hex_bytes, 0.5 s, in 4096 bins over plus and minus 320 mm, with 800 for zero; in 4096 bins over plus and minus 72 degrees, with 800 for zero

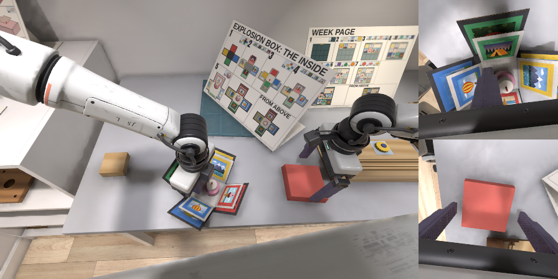R 300 505 237, 0 100 0, 7 0 100, 128. L -36 521 201, -1 100 0, 45 1 89, 0. Base. Head -10 54. Camera 564, 0 81 59, 100 0 0

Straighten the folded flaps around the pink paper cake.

800800800800800800000803806896800800800FF7800800800800800
